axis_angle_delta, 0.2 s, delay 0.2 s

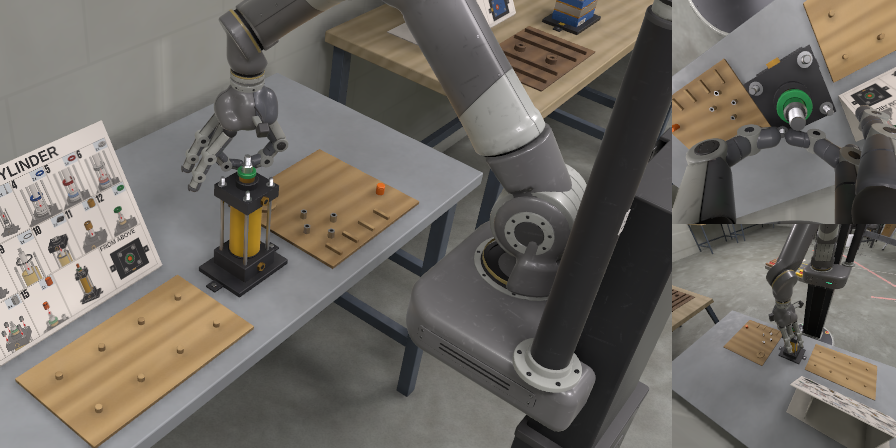R 623 2 200, 0 0 -100, 53 85 0, 5, tips 0 -16 157, 30 101 173, 0 12 159, -30 101 174. Base. Camera -253 967 1101, 44 -65 -62, -78 -62 10

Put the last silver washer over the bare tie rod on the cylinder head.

position: 0.0 0.0 0.0; gripper: 0.9; thumb: 0.0 -0.3 0.0; index: 0.0 0.0 0.0; middle: 0.0 0.2 0.0; ring: 0.0 0.0 0.0
